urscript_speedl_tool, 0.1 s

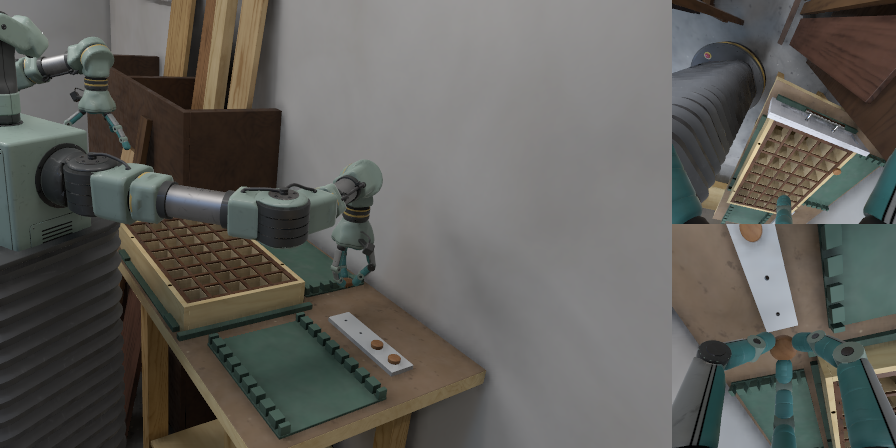R 91 596 1184, 0 100 0, -98 0 19, 22, tips 0 -19 146, 15 9 146, -18 10 146. L -614 451 1577, 0 100 0, 0 0 100, 142, tips 0 109 127, 95 -55 129, -95 -55 129. Base. Camera 715, 4 37 93, 99 -11 0

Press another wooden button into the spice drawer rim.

speedl(in_tool([-0.089, 0.139, -0.033, 0.00, 0.00, 0.00]), a=5) # right
rq_move(243) # right
set_thumb([0.000, 0.000, 0.000]) # right
set_index([0.000, 0.000, 0.000]) # right
set_middle([0.000, 0.000, 0.000]) # right
speedl(in_tool([0.000, 0.000, 0.000, 0.00, 0.00, 0.00]), a=5) # left
rq_move(0) # left
set_thumb([0.000, 0.000, 0.000]) # left
set_index([0.000, 0.000, 0.000]) # left
set_middle([0.000, 0.000, 0.000]) # left
set_base([0.000, 0.000, 0.00])
